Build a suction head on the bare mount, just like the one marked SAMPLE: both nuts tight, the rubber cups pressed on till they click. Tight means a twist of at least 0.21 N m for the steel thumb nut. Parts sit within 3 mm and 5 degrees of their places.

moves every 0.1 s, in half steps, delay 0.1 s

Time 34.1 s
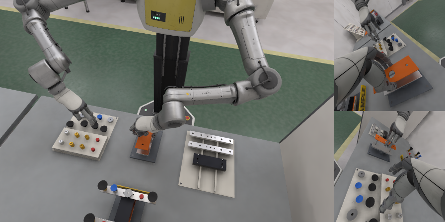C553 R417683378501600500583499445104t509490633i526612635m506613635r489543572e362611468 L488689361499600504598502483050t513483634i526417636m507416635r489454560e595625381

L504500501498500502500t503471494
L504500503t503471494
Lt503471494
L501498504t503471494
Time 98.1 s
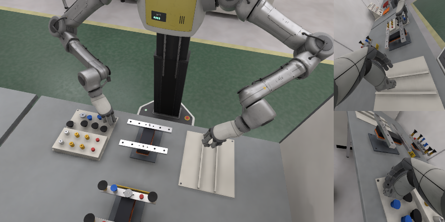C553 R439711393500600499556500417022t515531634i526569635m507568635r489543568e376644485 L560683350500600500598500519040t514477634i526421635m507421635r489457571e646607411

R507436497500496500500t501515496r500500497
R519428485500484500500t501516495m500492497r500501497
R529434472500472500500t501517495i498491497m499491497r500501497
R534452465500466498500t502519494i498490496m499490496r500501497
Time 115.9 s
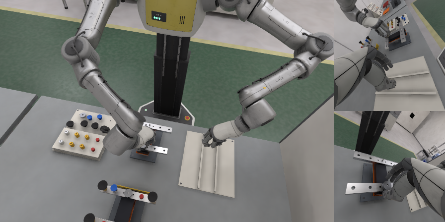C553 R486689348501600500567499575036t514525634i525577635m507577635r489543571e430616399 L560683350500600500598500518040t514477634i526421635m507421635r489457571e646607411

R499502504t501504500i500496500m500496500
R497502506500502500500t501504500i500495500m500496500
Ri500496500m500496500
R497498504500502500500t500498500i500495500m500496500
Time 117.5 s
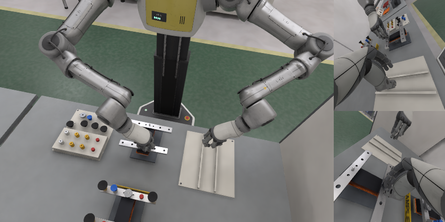C553 R486690348499600501588501453020t515531633i526568636m507566634r489544564e401626418 L561683350500600500598500519040t514477634i526421635m507421635r489457571e646607411

R501500506496606497500t500516495r500501497
R501500506498606500500t500517495m500493497
R503500507498606502500t500517495r500501498
R503500507498608502500t500517495
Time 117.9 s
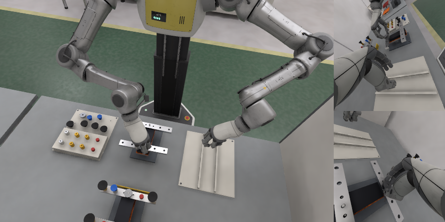C553 R485690348500600501538501407020t515531633i526568636m507566634r489545562e406643427 L560683350500600500598500518040t514477634i526421635m507421635r489457571e646607411

R503500505498606502500t500517495r500502499
R503500505500606502500t500517495e613542493
R503500505500606502500t500517495e611520478
R503500505499606504500t500517495
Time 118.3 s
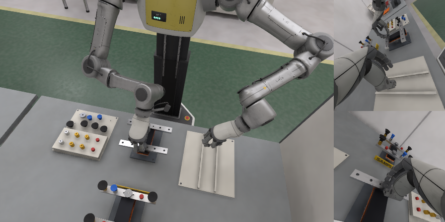C553 R485690348501600500459500409020t515530633i526567635m507566634r489547560e427657430 L560683350500600500598500518040t514477634i526421635m507421635r489457571e646607411

R503498505499582504500t500517495
R505498505500540502500t500517495
Rt500517495
Rt500517495
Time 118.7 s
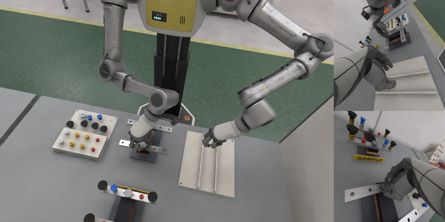C553 R485690348500600500422500438020t515531633i526568635m507566634r489547560e445659427 L560683350500600500598500518040t514477634i526421635m507421635r489457571e646607411

R504498503t500517495
Rt500508498i499494498m500497499
Rt500501500i500500501m500499500
R504498503500498500500t500499500i500501500m500501500
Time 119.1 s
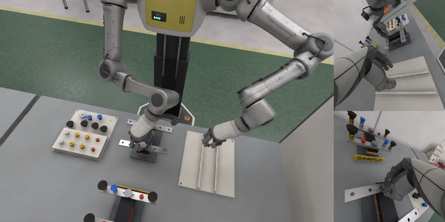C553 R485690348499600500422499438021t515530633i526568636m507567635r489547560e445659427 L560683350500600500598500518040t514477634i526421635m507421635r489457571e646607411

hold
R502496502500494500500t500499500i500500499m500500499e493494493
R502494502500486500500t500499500i500500499m500500499e485492493
R502496502500462500500t499495500i500504500m500504500
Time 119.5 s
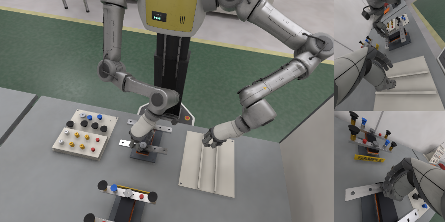C553 R486690348499600500424499435025t515529634i526570636m507569635r489547560e445659427 L561683350500600500598500519040t514477634i526421635m507421635r489457571e646607411

R500498502500426500500i499508500m500508500r500498505
R497498504500402498500i499506500m500508500e387478507
R497496504500394498500t500499500m500505500r500499506
R495496503500394498500t500500501m500500501r500499506
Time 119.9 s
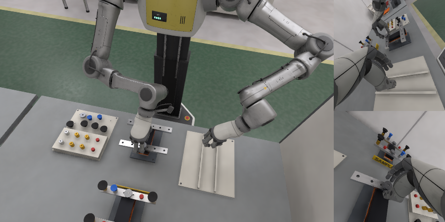C553 R486690348498600500472499404037t514524634i526577635m507578635r489545565e429656428 L561683350500600500598500519040t514477634i526421635m507421635r489457571e646607411

R498498502500394498500i500499500r500499505e397438495
R498498502501392496500
R497496504503392496500r500499502
R495496503503396496500
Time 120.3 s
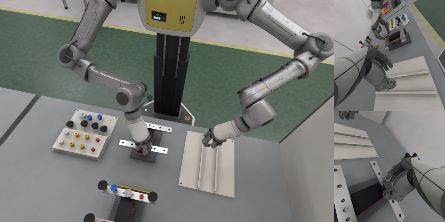C553 R486690348498600499551500414036t514525634i526577635m507577636r489544570e407643426 L561683350500600500598500519040t514477634i526421635m507421635r489457571e646607411

R496496501503400496500
R496496499503404496500
R496494497503406496500
R498492500503404496500
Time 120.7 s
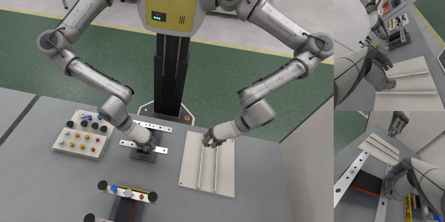C553 R485690348498600499596501472036t514525634i526576635m507577636r489543571e400621415 L560683350500600500598500519040t514477634i526421635m507421635r489457571e646607411

R502492502503398496500
R504494503502394498500
R503496505502394500500
R501494504502404500500
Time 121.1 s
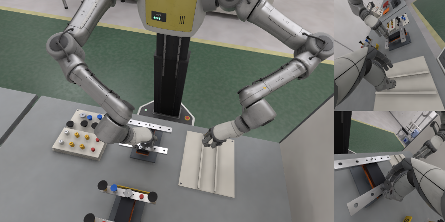C553 R486690348501600499588500547036t514525634i525576635m507577636r489543571e415616404 L560683350500600500598500519040t514477634i526421635m507421635r489457571e646607411

R501494504504442501500
R499496506504480503500
hold
hold
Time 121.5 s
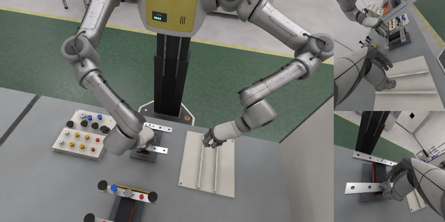C553 R486689348501600500566499575036t514525634i525576635m507577636r489543571e429615398 L561683350500600500598500519040t514477634i526421635m507421635r489457571e646607411

hold
Rt500501500m500499500
Rt501505500i500496500m500495500
R499500504t501506500i500495500m500494500
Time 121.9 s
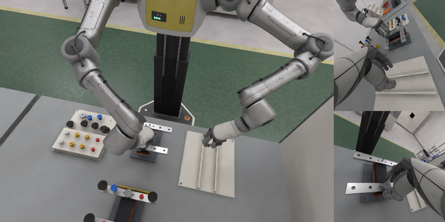C553 R486689348501600501566499575035t514525634i525576635m507576636r489543571e430615398 L561683350500600500598500518040t514477634i526421635m507421635r489457571e646607411

R497502504498502500500t501506500i500495500m500494500
Rt500501500i500495500m500494500
R499500504i500495500m500494500
R499500504500502500500i500497500m500497500
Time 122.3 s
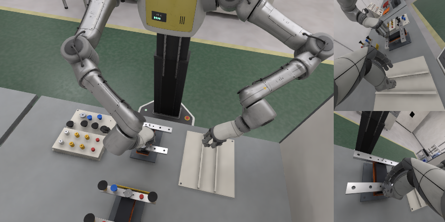C553 R486690348501600500567500574024t515529635i526570636m507569636r489543571e429615398 L560683350500600500598500519040t514477634i526421635m507421635r489457571e646607411

R499500504500504500500t501510498i500498499m500497498r500500499
R497498504500506500500t502518495i499495498m500495497r500500497
R497498504500510500500t502523493i499492497m499492496
R499498504500520500500t502521493r500500497
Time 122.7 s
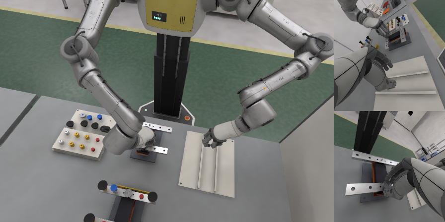C553 R486690348500600500570500572021t515531634i526569635m507567635r489543570e429615399 L561683350500600500598500519040t514477634i526421635m507421635r489457571e646607411

R499498504500554500500t502521493i498491497m500491496r500500497e448504520
R497498506498588500500t502520494r500500497
R497498506498604498500t502520494i498490497m500492497r500500497
R497498506498606498500t502520494r500501497
